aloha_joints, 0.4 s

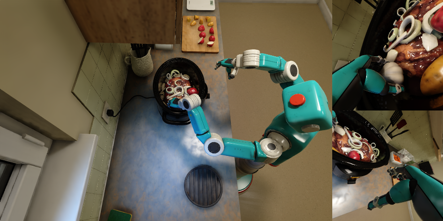R joints 132 -6 -83 46 -95 95 -129, 401 50 281, 0 0 -100, 100 0 0, 63, tips 10 -8 81, 14 69 82, 3 70 83, -8 70 80, -19 69 68. L joints 85 44 -44 71 50 -90 24, 467 271 141, 0 0 -100, -98 -21 0, 49, tips 11 -1 83, 14 -59 83, 3 -61 83, -8 -56 80, -18 -57 72. Torso joints 349. Camera 164 581 958, 35 -28 -89, -66 -75 -2
[1.483, 0.774, -0.773, 1.246, 0.878, -1.566, 0.424, 0.77, 0.011, -0.001, 0.083, 0.014, -0.059, 0.083, 0.003, -0.061, 0.083, -0.008, -0.056, 0.080, -0.018, -0.057, 0.072, 2.302, -0.103, -1.452, 0.800, -1.656, 1.654, -2.244, 1.00, 0.010, -0.008, 0.081, 0.014, 0.069, 0.082, 0.003, 0.070, 0.083, -0.008, 0.070, 0.080, -0.019, 0.069, 0.068, 0.349]

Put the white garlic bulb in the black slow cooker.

[1.476, 0.780, -0.771, 1.247, 0.879, -1.561, 0.421, 0.54, 0.010, -0.013, 0.083, 0.013, -0.053, 0.083, 0.003, -0.057, 0.083, -0.007, -0.054, 0.080, -0.018, -0.057, 0.072, 2.303, -0.105, -1.452, 0.799, -1.656, 1.654, -2.243, 1.00, 0.010, -0.008, 0.081, 0.014, 0.069, 0.082, 0.003, 0.070, 0.083, -0.008, 0.070, 0.080, -0.019, 0.069, 0.068, 0.349]
